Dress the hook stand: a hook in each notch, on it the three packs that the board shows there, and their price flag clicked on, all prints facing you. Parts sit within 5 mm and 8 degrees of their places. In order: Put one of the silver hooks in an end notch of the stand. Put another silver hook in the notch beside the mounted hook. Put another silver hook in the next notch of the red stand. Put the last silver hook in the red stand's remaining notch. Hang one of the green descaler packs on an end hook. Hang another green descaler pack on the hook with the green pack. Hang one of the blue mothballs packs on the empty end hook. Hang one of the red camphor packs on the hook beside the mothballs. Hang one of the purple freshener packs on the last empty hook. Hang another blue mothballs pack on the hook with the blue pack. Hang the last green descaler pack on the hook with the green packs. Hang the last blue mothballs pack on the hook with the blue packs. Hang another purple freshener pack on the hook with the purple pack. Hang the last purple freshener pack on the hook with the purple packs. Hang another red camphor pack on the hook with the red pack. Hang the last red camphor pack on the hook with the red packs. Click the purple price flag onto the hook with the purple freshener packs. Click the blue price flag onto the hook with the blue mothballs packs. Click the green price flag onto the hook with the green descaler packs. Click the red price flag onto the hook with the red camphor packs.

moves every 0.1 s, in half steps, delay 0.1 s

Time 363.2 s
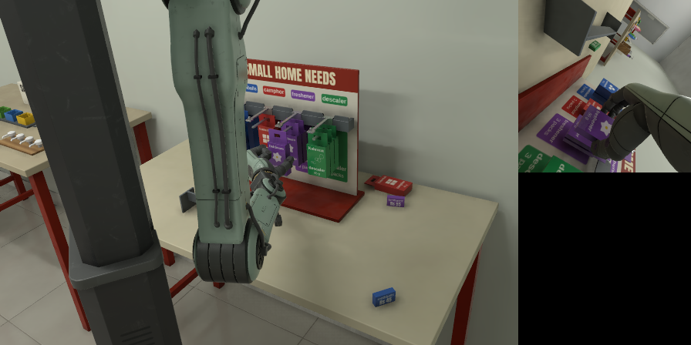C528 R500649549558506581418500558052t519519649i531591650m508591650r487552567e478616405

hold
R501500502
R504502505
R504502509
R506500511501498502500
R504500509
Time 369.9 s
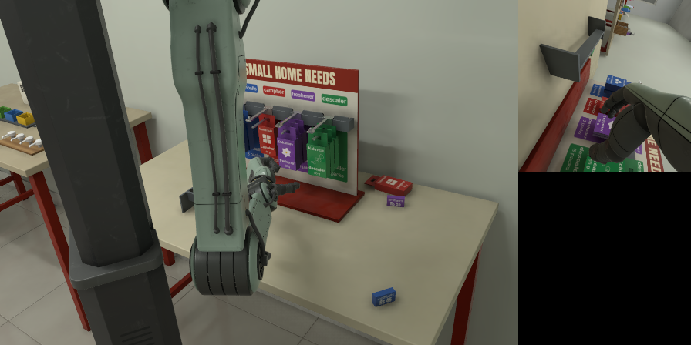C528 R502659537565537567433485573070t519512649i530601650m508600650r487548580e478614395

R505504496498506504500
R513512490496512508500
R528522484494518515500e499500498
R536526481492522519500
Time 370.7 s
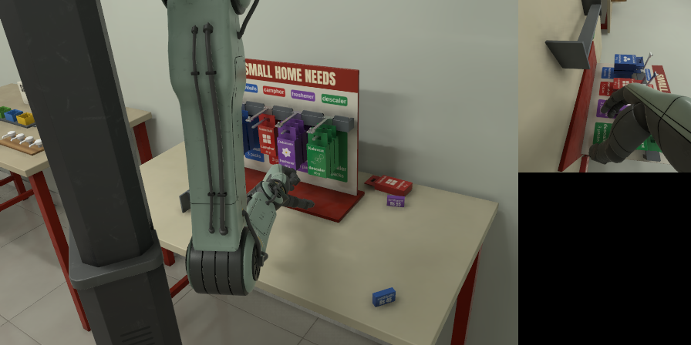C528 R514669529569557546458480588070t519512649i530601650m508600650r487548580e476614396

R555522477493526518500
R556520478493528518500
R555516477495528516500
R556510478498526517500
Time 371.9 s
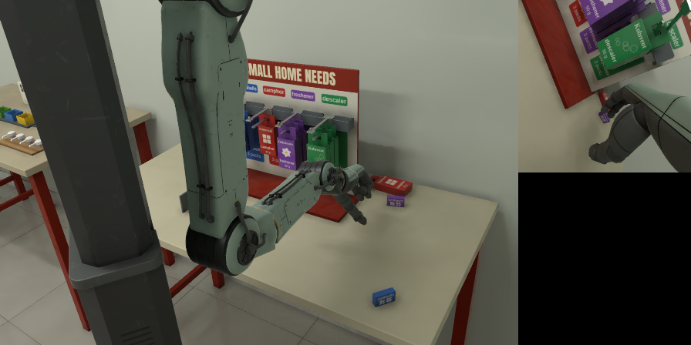C528 R555675520549587507525478594070t520512649i530601650m508600650r487548580e475617413

R578478541507516520500
R571472549507512520500
R565470554507510520500
R559472559507506520500
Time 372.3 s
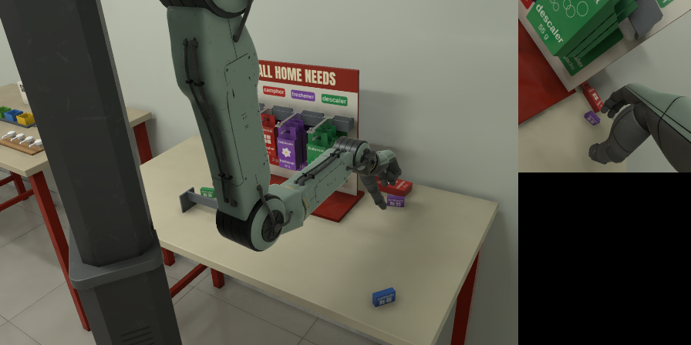C528 R571670530536593508538478590070t519512649i530601650m508600650r487548580e486617429

R553472561507502520500
R548472564504500519500
R543472568503498520500
R534468572504496522500
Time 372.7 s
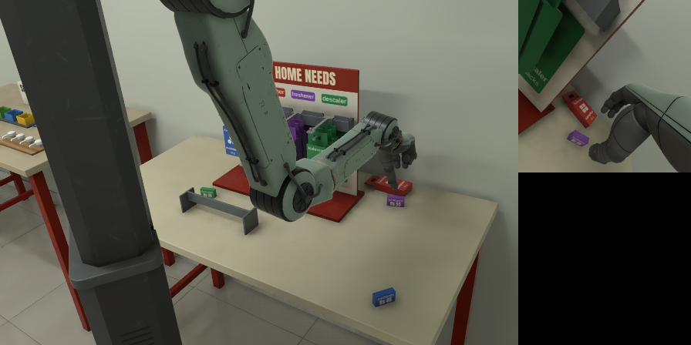C528 R582664544521597511543481588070t520512649i530601650m508600650r487548580e501613444

R527464577504494522500
R519470566502494519500
R513480548499496516500
R508490527500498510500
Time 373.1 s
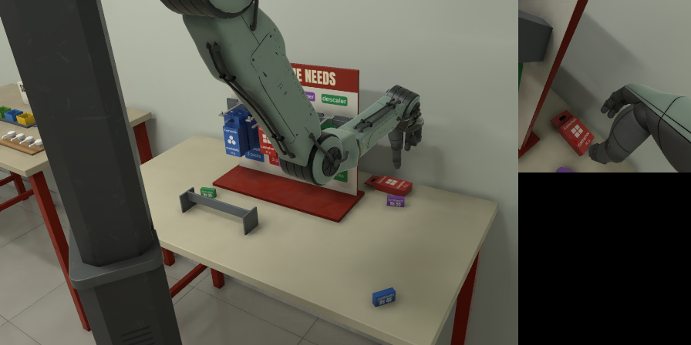C528 R587658559505599513542487590070t520512649i530601650m508600650r487548580e515604459

hold
hold
hold
hold
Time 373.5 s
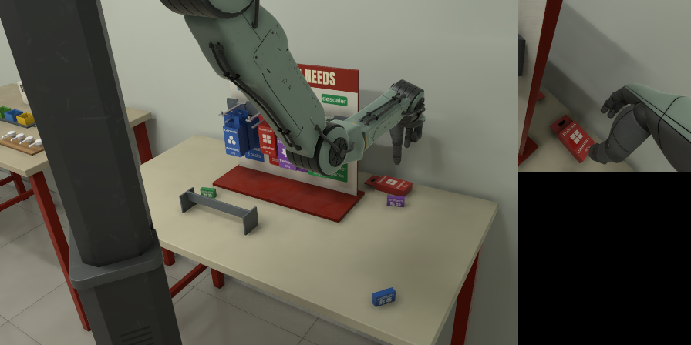C528 R588657561502599513542488590070t519512649i530601650m508600650r487548580e519601463

R498506501
R500520500e500518500
R500536500e500536500
R500548500e500544500
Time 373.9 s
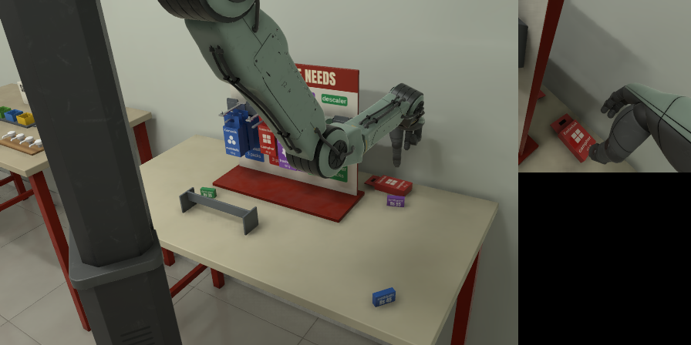C528 R588660561502599513542488590070t519512649i530601650m508600650r487548580e519603463

R500550500e500542500
R500544500e500540500
R500538500e500540500
R500536500e500540500
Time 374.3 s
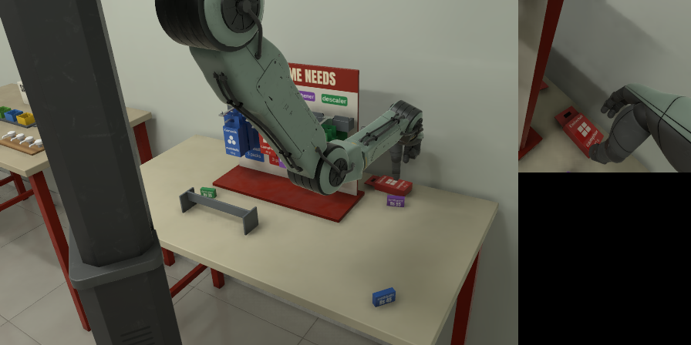C528 R588671561502599513542488590070t519512649i530601650m508600650r487548580e519612463

R500532500e499540498
R500518500e499532498
hold
hold
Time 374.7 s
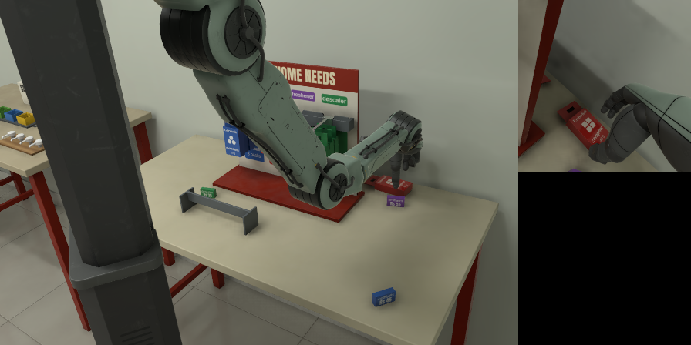C528 R588676561502599513542487590070t519512649i530601650m508600650r487548580e519621462

hold
hold
R500502500
hold
hold
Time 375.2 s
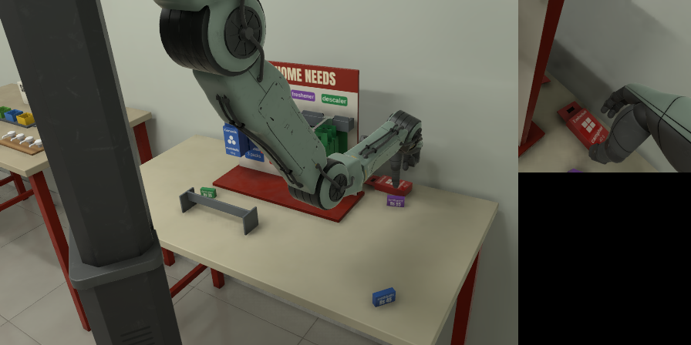C528 R588676561502599513542488590070t519512649i530601650m508600650r487548580e519621463

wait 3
R500502500
R500506503
R501510504498502501500
R500510507
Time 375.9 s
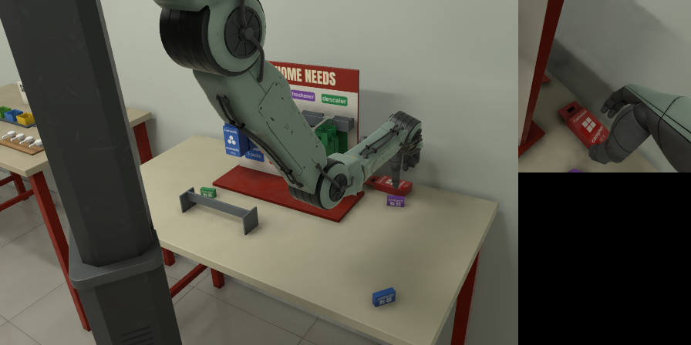C528 R588677561502599513542488590070t519512649i530601650m508600650r487548580e519621463

R500508507497502500500
R499508506497502500500
R499508506498502501500
R498510504498502501500
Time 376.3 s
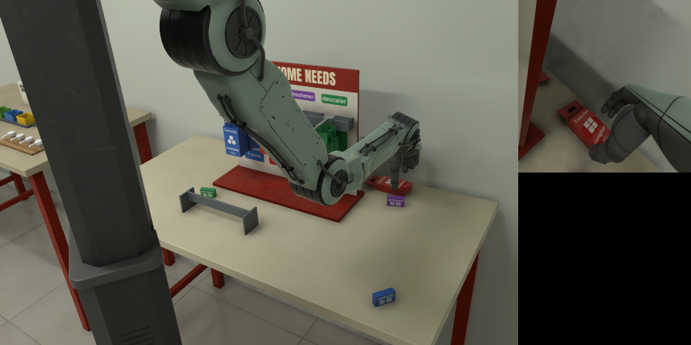C528 R588679563502599511543490590070t519512649i530601650m508600650r487548580e520619465

R500510503
R500510503500502500500
R500510503
R500510503498502501500
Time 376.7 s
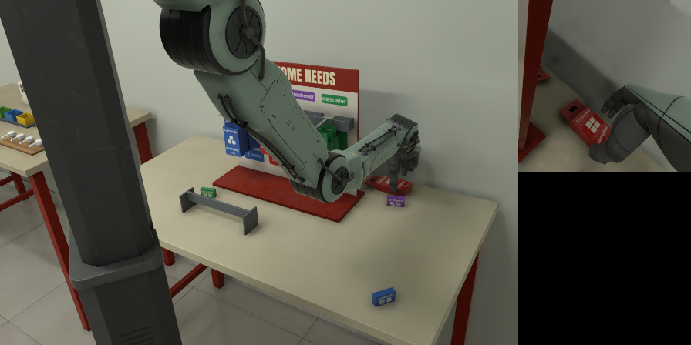C528 R587681564501599510545491589070t519512649i530601650m508600650r487548580e520619466

R501512502
R501512502
R500510500
R498510501
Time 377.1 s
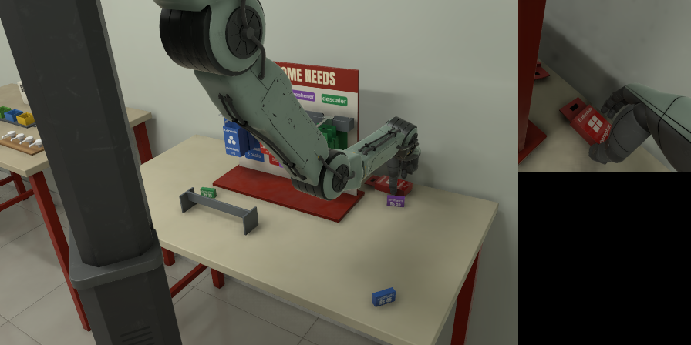C528 R587684564500600509545492589070t519512649i530601650m508600650r487548580e521618467

R498510501
R498510501
R500510500
hold
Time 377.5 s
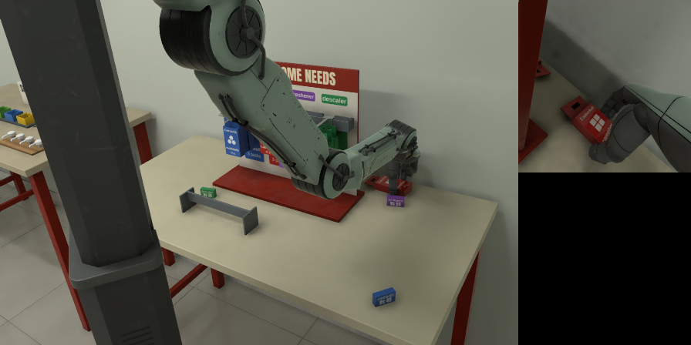C528 R587686564500600509545492589070t519512649i530601650m508600650r487548580e521618467

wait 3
Rt499502500i500499500m500498500
Rt500505500i500496500m500495500
Rm500495500
Rt500505500i500495500m500495500
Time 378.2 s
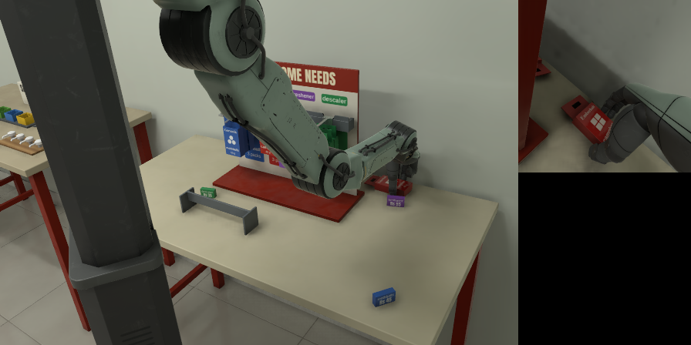C528 R587687564500600509545492589067t520512649i530599650m508598650r487548580e521617467

Rt500504500i500495500m500495500
Rt500504500i500495500m500495500
Rt500499500i500500499m500495500
Ri500501500m500495500
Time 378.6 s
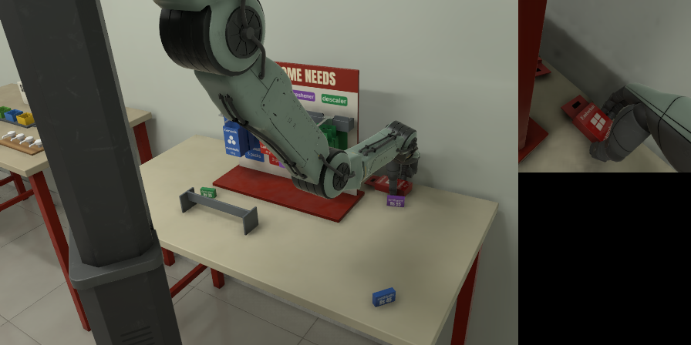C528 R587687564500600509545492589058t520515649i531594650m508592650r487548580e521617467

Rm500495500
Rt500505500i500498500m500499500
Rt500512499i500494499m500498499r500500497
Rt501518498i500492499m500495498r500500496
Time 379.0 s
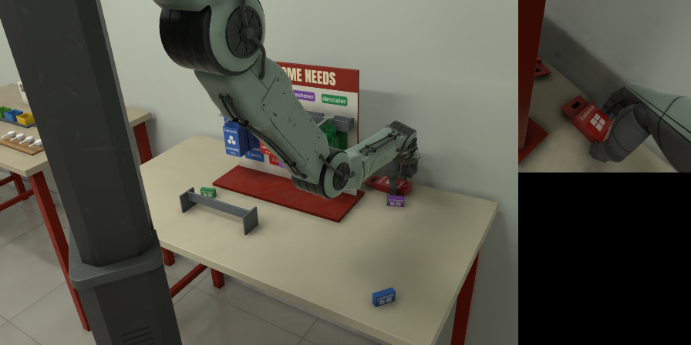C528 R587687564500600509545492589057t520515649i531594650m508589650r487548580e521617467

Rm500493498
Rt501517498i499491499m499491498r500500497
Rr500500497
Rr500500497
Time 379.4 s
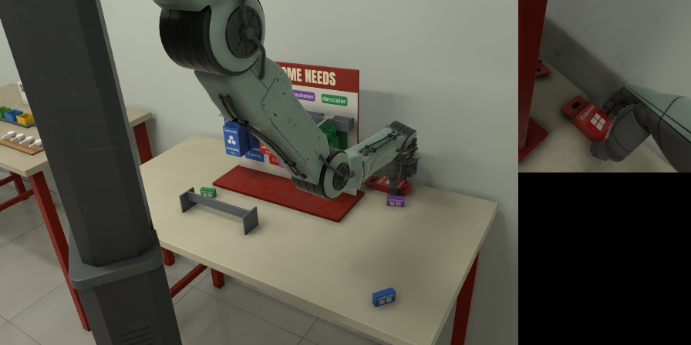C528 R587687564500600509545492589054t520517649i531592650m508588650r487549575e521617467

Rm500492498r500501497
Rr500501497
R500500500
R499496498r500501497
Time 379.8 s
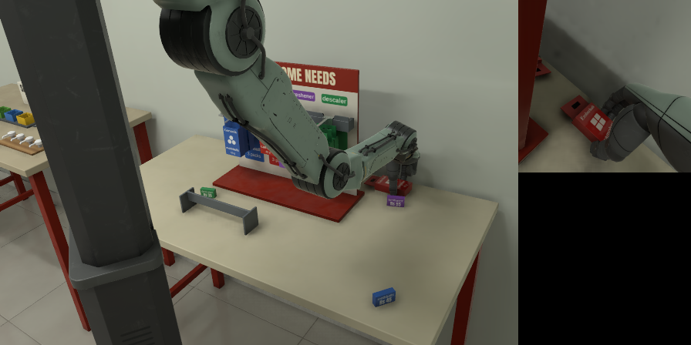C528 R587687564500600509545492589054t520517649i530592650m508588650r487550571e521617467

R499488496
R501478492
R503474488r500502499
R504472489
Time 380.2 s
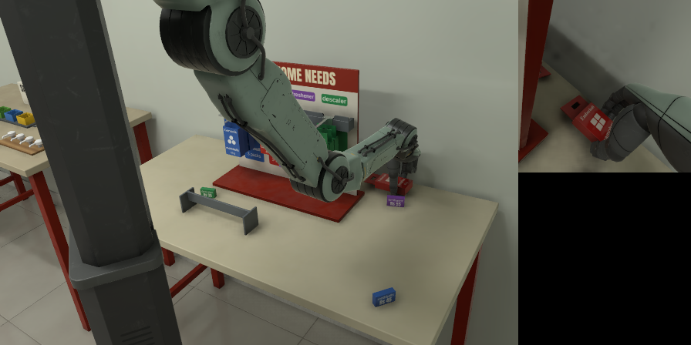C528 R587684563501600509545491589054t520517649i530592650m508588650r487551568e520618466

R506472491
R507476492
R505482494
R502490496
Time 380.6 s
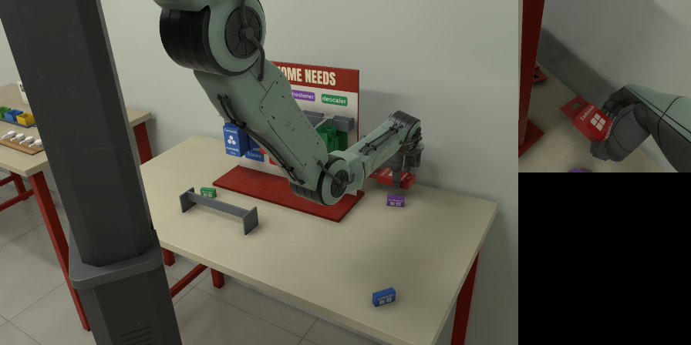C528 R588678561501600509545491589054t520517649i530592650m508588650r487552568e520619464

R500496500
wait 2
R500498500
hold
R500498500e500512500
